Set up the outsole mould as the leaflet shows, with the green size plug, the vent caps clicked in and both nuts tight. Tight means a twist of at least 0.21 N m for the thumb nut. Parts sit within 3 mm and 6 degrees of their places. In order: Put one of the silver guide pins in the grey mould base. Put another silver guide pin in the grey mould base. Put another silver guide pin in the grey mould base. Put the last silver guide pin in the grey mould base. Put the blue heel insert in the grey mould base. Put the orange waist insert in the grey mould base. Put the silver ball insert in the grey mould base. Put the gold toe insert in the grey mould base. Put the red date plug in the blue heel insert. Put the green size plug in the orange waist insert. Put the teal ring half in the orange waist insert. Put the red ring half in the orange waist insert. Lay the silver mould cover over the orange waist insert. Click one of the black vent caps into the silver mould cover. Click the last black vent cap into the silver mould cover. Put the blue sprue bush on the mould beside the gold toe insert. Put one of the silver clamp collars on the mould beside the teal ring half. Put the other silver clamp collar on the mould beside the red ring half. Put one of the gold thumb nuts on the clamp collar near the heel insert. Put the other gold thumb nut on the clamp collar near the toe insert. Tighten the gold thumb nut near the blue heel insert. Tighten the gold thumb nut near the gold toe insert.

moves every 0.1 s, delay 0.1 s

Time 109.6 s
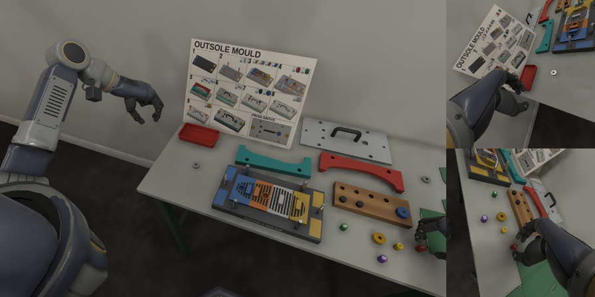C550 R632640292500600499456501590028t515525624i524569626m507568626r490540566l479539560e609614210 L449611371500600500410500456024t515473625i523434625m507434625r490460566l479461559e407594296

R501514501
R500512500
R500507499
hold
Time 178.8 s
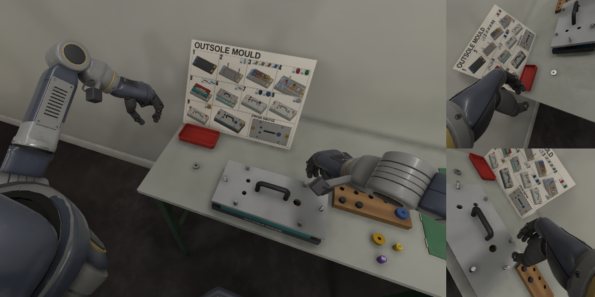C550 R567622324503600503479497598034t515522625i521571625m504571625r487572622l472574609e633561247 L449611370500600500410500456024t515473625i523434625m507434625r490460566l479461559e407594296

R541512499500482502500
R539516499501483502500
R535519498501484502500
R525520498500489501500
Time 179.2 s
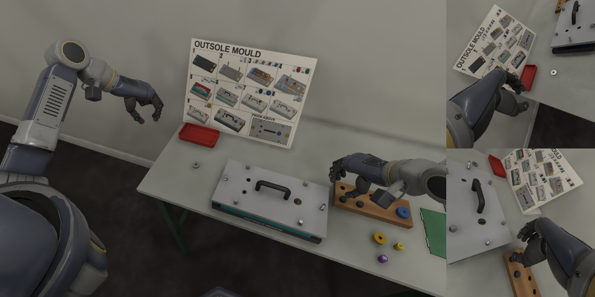C550 R585627324499600504455496589034t515522625i521571625m504571625r487572622l472574609e636560233 L449610370500600500410500456024t515473625i523434625m507434625r490460566l479461559e407594296

R514518499500494500500
R505511499500497500500
hold
hold
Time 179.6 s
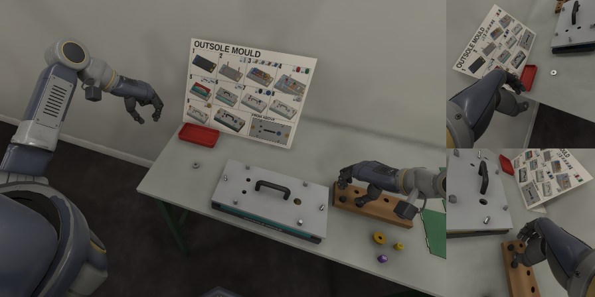C550 R592634324497600503445495583034t515522625i521571625m504571625r487572622l472574609e635570230 L449610370500600500410500456024t515473625i523434625m507434625r490460566l479461559e407594296

hold
hold
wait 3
R499500500
hold
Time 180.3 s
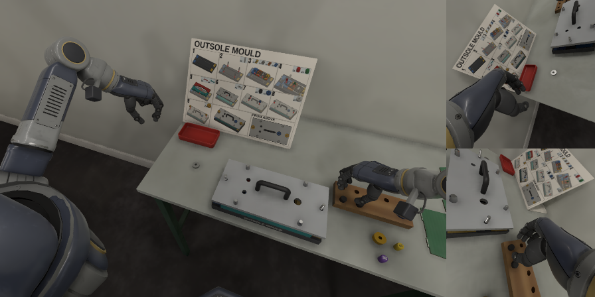C550 R592634324497600503445496583034t515522625i521571625m504571625r487572622l472574609e635570230 L449610370500600500410500456024t515473625i523434625m507434625r490460566l479461559e407594296

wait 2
Rt500499500i500501501
Rt500493501i500509502m500505501r501496498l500499500
Rt500481501i501519502m500516502r501480487l503487497
Rt500471499i502529499m501527501r502468466l506470483
Rt501473497i502522498m502528499r502474456l506468465
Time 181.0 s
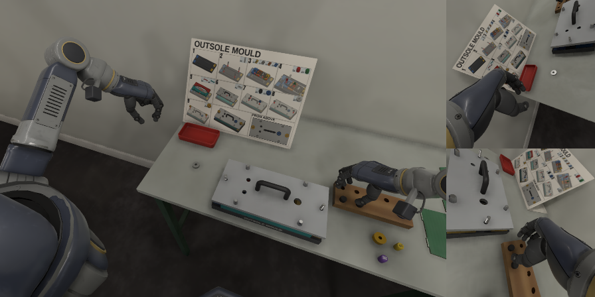C550 R592634324497600503445496583049t514515626i521581627m504577626r488564618l473570608e635570230 L449610370500600500410500456024t515473625i523434625m507434625r490460566l479461559e407594296

Ri502515497m502519498r502490462l504480459
Rr501499481l501494472
hold
Rm500501500r500500498
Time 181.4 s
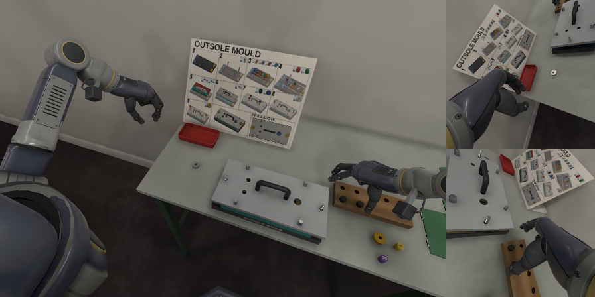C550 R592634324497600503445496583096t515489623i524604625m506605625r490540570l479538566e635570230 L449610370500600500410500456024t515473625i523434625m507434625r490460566l479461559e407594296

Rr500500498l501500498
Rr500500498
Rr500500498l500500498
hold
Rr500501499
Rl500501499
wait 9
R500501499t500508502i500495501m500495500
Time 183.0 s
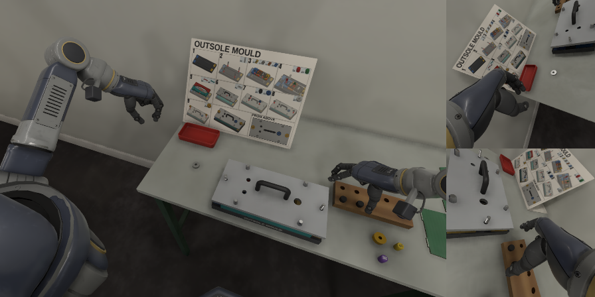C550 R592634324497600503445496583096t515488623i524604625m506606625r490540566l479539560e635570230 L449610370500600500410500456024t515473625i523434625m507434625r490460566l479461559e407594296

R500503499t500512502i500491501m500491500
R500504499t500515501i500490500m500488500
R500504499t499512500i500494499m500488500
R500503499t499510500i500493499m500488500
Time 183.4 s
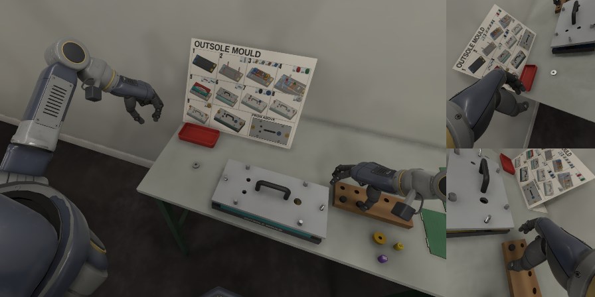C550 R592636324497600503445495583077t516502625i524593626m506595625r490540566l479539560e635570230 L449610370500600500410500456024t515473625i523434625m507434625r490460566l479461559e407594296

R500503499t500513500i500490500m500488500
R500504499t500513500i500489500m500488500
R499504499t500511500i500489500m500488500e500498503
R499506499t500509500i500488500m500488500e500498503
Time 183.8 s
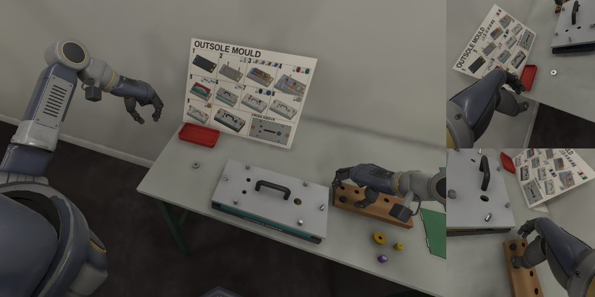C550 R592638325497600503445496583050t515516625i524582626m506580625r490540566l479539560e635572230 L449610370500600500410500456024t515473625i523434625m507434625r490460566l479461559e407594296

R500508499t500507500i500488500m500495500e499504503
R500511499t500503500i500494500m500495500e498509503
R500510499t500500499m500498500
R500506499t500504499i500497499m500495499r500500498l500500498
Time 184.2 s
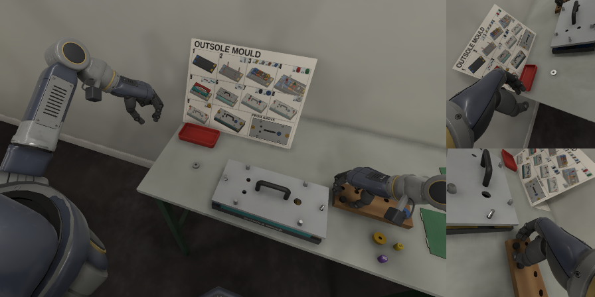C550 R592642325497600503445496583032t515524625i524570626m506571625r490540566l479539560e635573231 L449611370500600500410500456024t515473625i523434625m507434625r490460566l479461559e407594296

Rt501507499i500496499m500495499r500500497l501500497
hold
Rt501505500r500500497l501500497
R500502500500499500500t500505499i500498500m500498500r500500497
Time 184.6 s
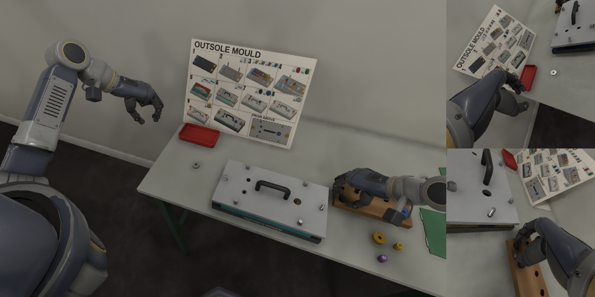C550 R592642325497600503445496583025t515527624i524567625m506566625r490540563l479539557e635574232 L449611371500600500410500456024t515473625i523434625m507434625r490460566l479461559e407594296

Rt500506499l500500498
R500502499500500500500i500498500m500498500r500500497l500500498
Ri500498500l500501498
R499501499t500504500m500498500r499501498l500501498
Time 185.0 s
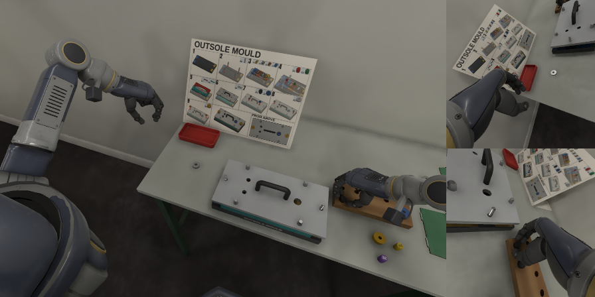C550 R592643325498600502444497583019t515530623i524565625m506564625r491540560l479539554e635574232 L449611371500600500410500456024t515473625i523434625m507434625r490460566l479461559e407594296

Ri500498500
Rt500504500m500498500l500501499
Rt500504499i500498500m500498500r500501499l500501499
Rt500505499i500498500m500498500
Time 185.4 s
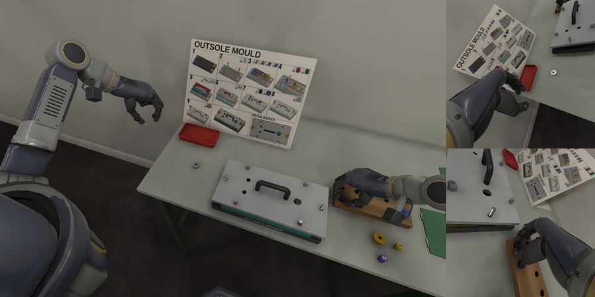C550 R592643325498600503444497583015t515532624i524563625m506562625r490541558l478541553e635573232 L449611371500600500410500456024t515473625i523434625m507434625r490460566l479461559e407594296

Ri500497500m500498500r500501499
Rr500501499
Rt501504499m500498499
Ri499497499m500498499
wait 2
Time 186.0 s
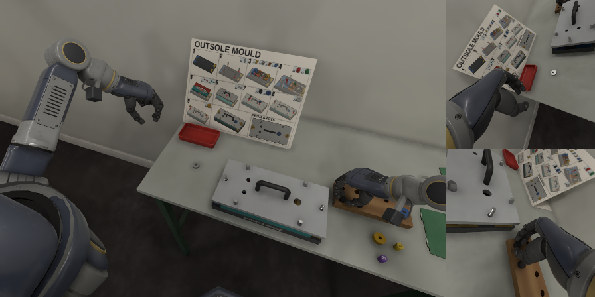C550 R592643325497600503444496583012t515534623i524561625m506560624r490542557l478541552e635574232 L449611371500600500410500456024t515473625i523434625m507434625r490460566l479461559e407594296

R500500499
R500498499
R500495499t501505499
R500491499t500505499m500499500
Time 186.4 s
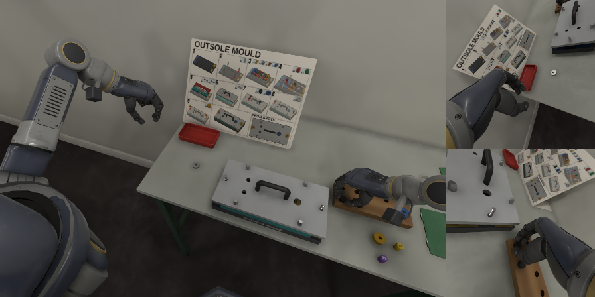C550 R592642325497600503444496583012t515533623i523561625m506560624r490542557l478541552e635573232 L449611370500600500410500456024t515473625i523434625m507434625r490460566l479461559e407594296

R499486499
R496480500500499500500
R486471502500495500500e502484508
R474464504500491500500e501481516
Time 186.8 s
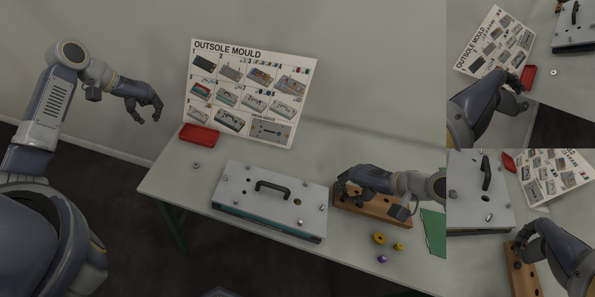C550 R591637325497600503444496583011t515534623i523561625m506560625r490542557l478541552e635571232 L449611370500600500410500456024t515473625i523434625m507434625r490460566l479461559e407594296

R464465505500488500500e499483523
R457469506500486500500e497487528
R453474507500485500500e494489534
R451479507500484500500e490492539
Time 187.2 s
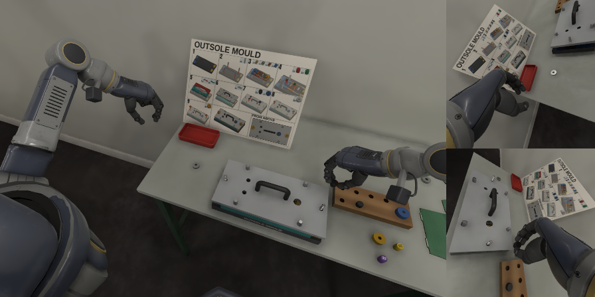C550 R577622327497600502430496572011t515534623i523561625m506560625r490542557l478541552e635563241 L449611370500600500410500456024t515473625i523434625m507434625r490460566l479461559e407594296

R450483508500483500500e488497539
R449487508500483501500e484500541
R448493507500483501500e480503542
R449499508500483500500e476506542
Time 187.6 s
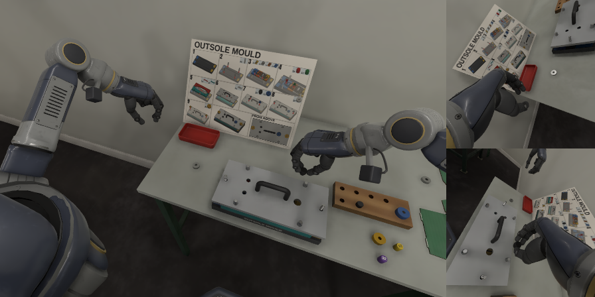C550 R555615330497600501415497552011t515534623i523561625m506560625r490542557l478541552e629561258 L449611370500600500410500456024t515473625i523434625m507434625r490460566l479461559e407594296

R450508507500483500500e472511541
R452516507501484501500e470515537
R461525505501487501500e473517529
R473531504501491500500
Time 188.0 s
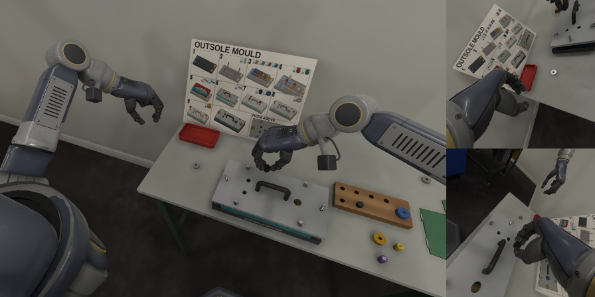C550 R532618333496600500404496528011t515534623i523561625m506560625r490542557l478541552e617565276 L449611370500600500410500456024t515473625i523434625m507434625r490460566l479461559e407594296

R486529501500495500500
R495521499
R499511499
hold
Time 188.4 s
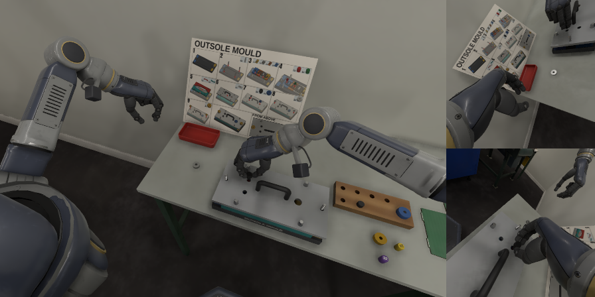C550 R524629334496600500402497519011t515534623i523561625m506560625r490542557l478541552e610571281 L449610370500600500410500456024t515473625i523434625m507434625r490460566l479461559e407594296

hold
hold
hold
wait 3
R502499498
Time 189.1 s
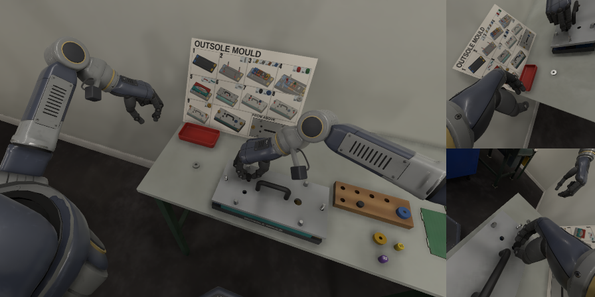C550 R524630335496600500402496520011t515534623i523561625m506560625r490542557l478541552e610572281 L449610370500600500410500456024t515473625i523434625m507434625r490460566l479461559e407594296

hold
hold
hold
R501502499
R502503499
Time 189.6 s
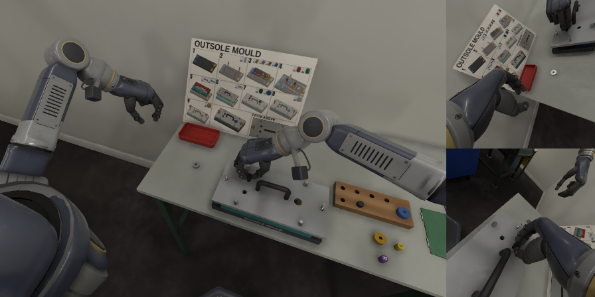C550 R525630334496600500402496520011t515534623i523561625m506560625r490542557l478541552e610572281 L449610370500600500410500456024t515473625i523434625m507434625r490460566l479461559e407594296

R502503499
R502503499
R502502500
R501501501
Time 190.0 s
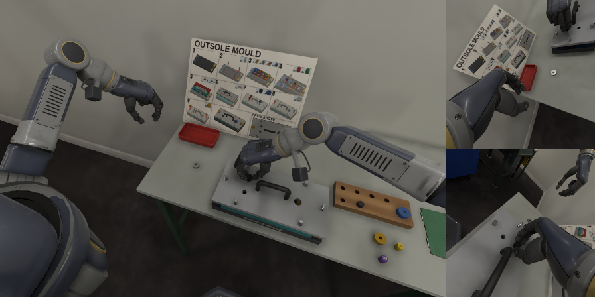C550 R525632335496600500402496519011t515534623i523561625m506560625r490542557l478541552e610573280 L449610370500600500410500456024t515473625i523434625m507434625r490460566l479461559e407594296

R499501500t502504499m500497499
R499501498
R500500497
R501500497
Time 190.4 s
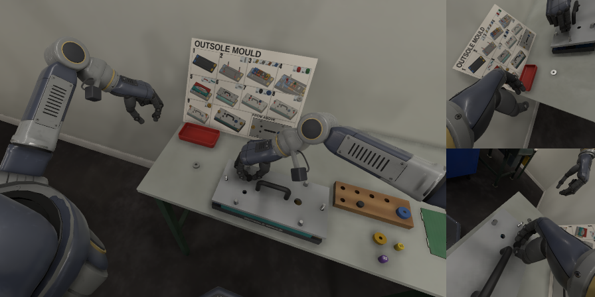C550 R525632335496600500402496520011t516534623i523561625m506559625r490542557l478541552e610574281 L449610370500600500410500456024t515473625i523434625m507434625r490460566l479461559e407594296

R502500498
R502500498
R501502499
R501505499t499504499i500496499m500499500
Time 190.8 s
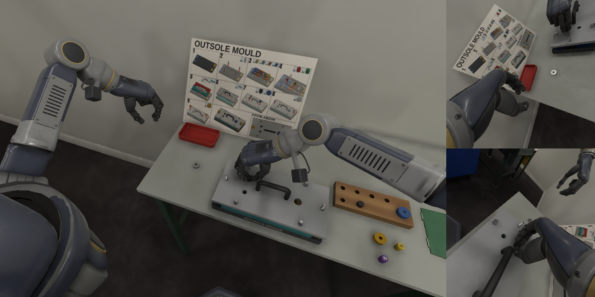C550 R525632335496600500402496520011t516534624i523561625m506559625r490542557l478541552e610574280 L449610370500600500410500456024t515473625i523434625m507434625r490460566l479461559e407594296

hold
hold
hold
Rt500502500i500498500
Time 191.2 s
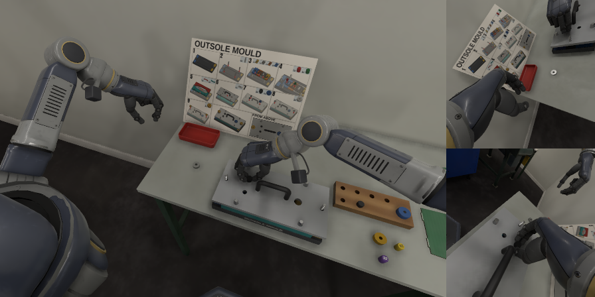C550 R525634335496600500402496520011t515534623i524561625m506560625r490542557l478541552e610575280 L449610370500600500410500456024t515473625i523434625m507434625r490460566l479461559e407594296

Rt501500500i499500500m500499500
Rt500498500i500502500m500501500
Rt500497500i500503500m500503500
Rt500496500i500503500m500504500
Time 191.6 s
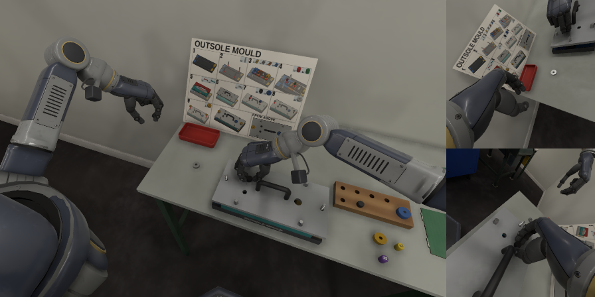C550 R525634335496600500402496520013t515534624i524562625m506561625r490542557l478541552e610575280 L449610370500600500410500456024t515473625i523434625m507434625r490460566l479461559e407594296

R500500499
hold
Rt500497501
hold
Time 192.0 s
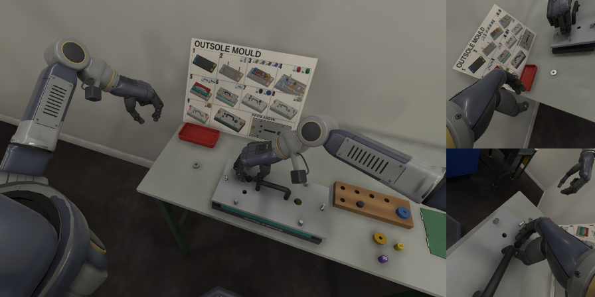C550 R525634335496600500402496520018t515531623i524565625m506565625r490542557l478541552e610575280 L449610370500600500410500456024t515473625i523434625m507434625r490460566l479461559e407594296

Rt500497501
hold
Rt500496500
hold
R501497498
R501492498e501492501
R498490499t500500501m500501500r500500502l500500502e499491503
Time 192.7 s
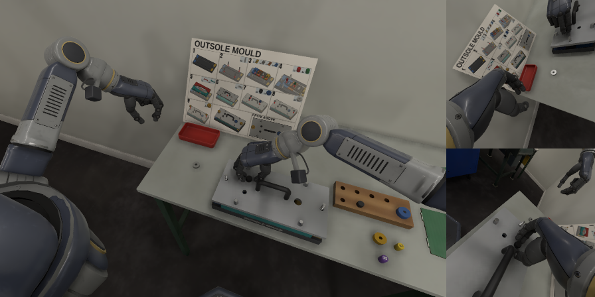C550 R525633335496600500402497520022t515528623i524565625m506565625r490542557l478541552e610574280 L449610370500600500410500456024t515473625i523434625m507434625r490460566l479461559e407594296

R492492500l500500503
R489496501i500501500m500501500r500498506l500500503
R491501502m500501500r500499504l501498505
R495506500t500499500r500500504l501498503
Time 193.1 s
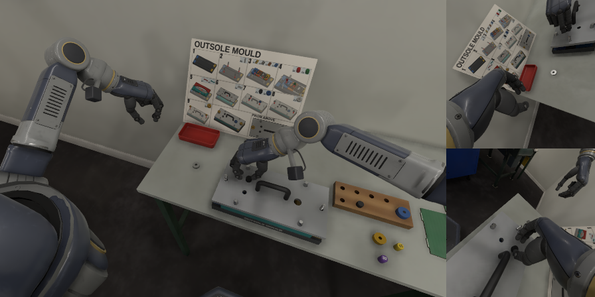C550 R522631335496600500402496519022t515528624i524566625m506566625r490541560l478541555e608572282 L449611370500600500410500456024t515473625i523434625m507434625r490460566l479461559e407594296

R498509498r500500502l501499503
R500511498r500500502
Rt501502500l500500501
Rr500499501
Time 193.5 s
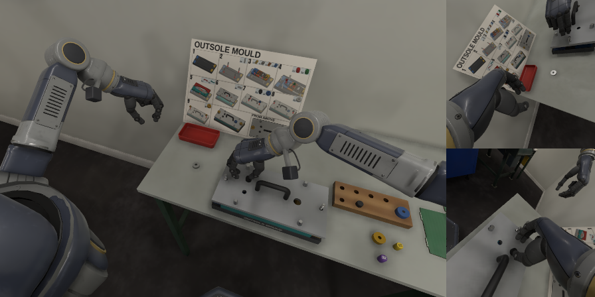C550 R521632336496600500402496520025t514526624i524566625m506566625r490541564l479539559e607573284 L449610371500600500410500456024t515473625i523434625m507434625r490460566l479461559e407594297

hold
Rt501502501
hold
Rt501503501
R500507498t501503500
R501502498
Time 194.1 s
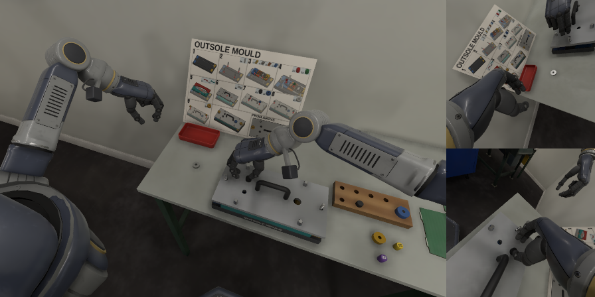C550 R521631336497600500402497520025t515527625i524566625m506566625r490540565l479539559e607572284 L449611371500600500410500456024t515473625i523434625m507434625r490460566l479461559e407594297

R504499498t501501500i500502500m500502500r500500501
R509498496t501500500
R512500495t501498500
R510503496t500497500
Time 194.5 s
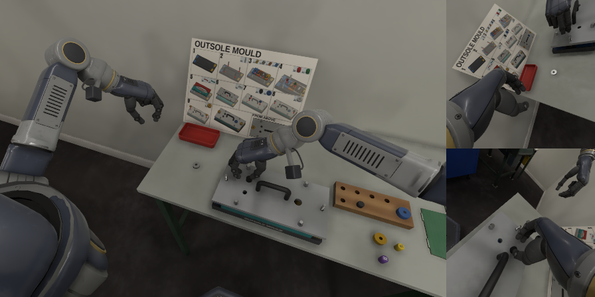C550 R523631335497600500402497520024t516528624i524568625m506568625r490540566l479539559e608573282 L449611370500600499410500456024t515473625i523434625m507434625r490460566l479461559e407594296

R506506497e502503497
R502508499e499502500
R500507500
Rt499500500
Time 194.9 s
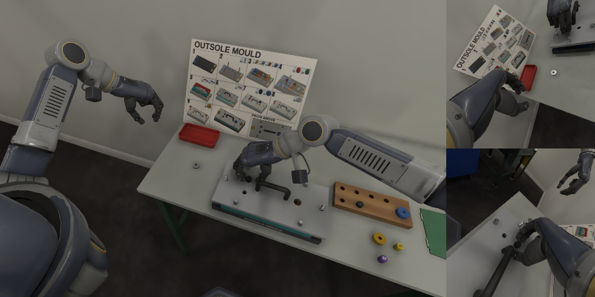C550 R525634335496600500402496520027t516526625i524568625m506568625r490540566l479539559e610574280 L449611370500600500410500456024t515473625i523434625m507434625r490460566l479461559e407594296

hold
Rt499505500i500496500m500496500
Ri500495500m500495500
Rt499506500i500495500m500495500
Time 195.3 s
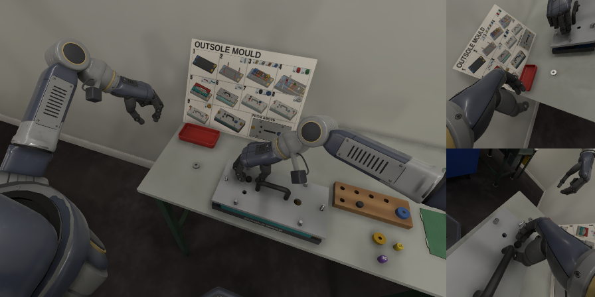C550 R525634335496600500402496520027t516525625i524567625m506567625r490540566l479539559e610574281 L449611370500600500410500456024t515473625i523434625m507434625r490460566l479461559e407594296

Rt499506500i500495500m500495500
Rt500506500i500499500m500495500
Rt500507500m500499500
Rt500507499
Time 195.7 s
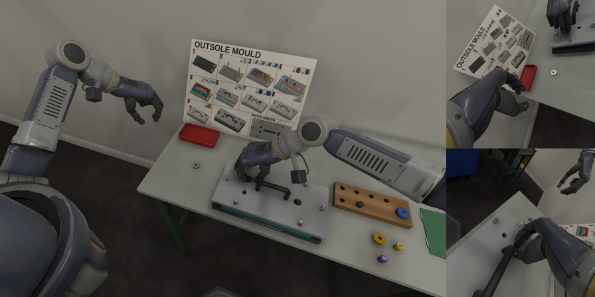C550 R525634335496600500402497520018t515530625i524563626m506562626r490540566l479539559e610574281 L449611370500600500410500456024t515473625i523434625m507434625r490460566l479461559e407594296

Rt500508499m500501499
Rt500508499
Rt500504500
Rt500504498i499496499m500496499r500501499
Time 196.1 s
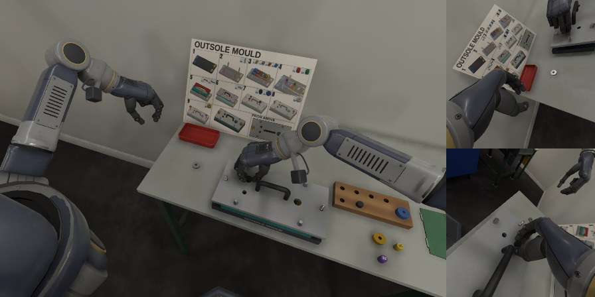C550 R525634335496600500402497520013t515536625i524564626m506563625r490540566l479539559e609574281 L449611370500600500410500456024t515473625i523434625m507434625r490460566l479461559e407594296

Rt500505498i499495499m500495499r500500497l500500498
Rt500506498i499494499m500495499
Rt501507498i500496499r500500497l501500497
Rr500500497
Rl501501498
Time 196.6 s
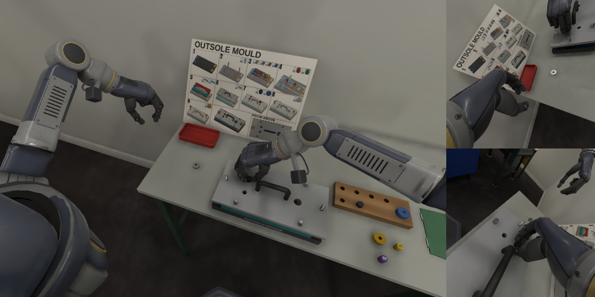C550 R525634335496600500402496520011t515535625i524562626m506561625r490540563l479539556e610574281 L449611370500600500410500456024t515473625i523434625m507434625r490460566l479461559e407594296

hold
Rr500501498l500501498
R500500498
R500499498
R500497498
R501496498
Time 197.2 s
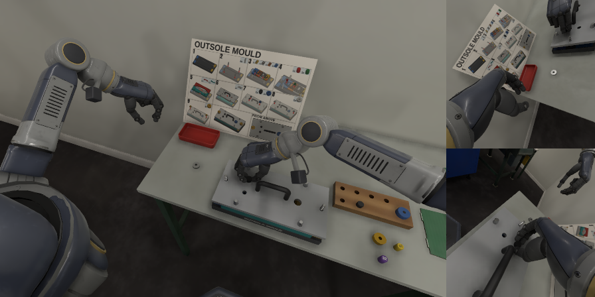C550 R525634335496600500402496520011t515536625i524562625m506561626r491541560l479541554e610574280 L449611370500600499410500456024t515473625i523434625m507434625r490460566l479461559e407594296

hold
Rr499501499
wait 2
Rt500503499i499498499m500498499
Rt500499500i499500500m500499500r501500500
Rt500498500i500502500m500502500
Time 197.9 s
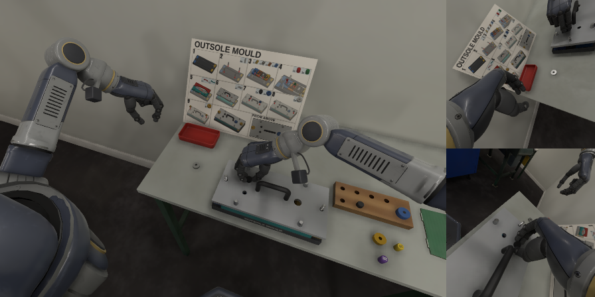C550 R525633334496600500402496520012t515535625i524562625m506562626r490541559l479541554e610574280 L449611370500600500410500456024t515473625i523434625m507434625r490460566l479461559e407594296

Rt500497500i500503500m500503500
Rt500496500i501504500m500504500
Rt500493500i500505500m500505500r499499502l500500502
R500500499i500502500m500503499r499500503
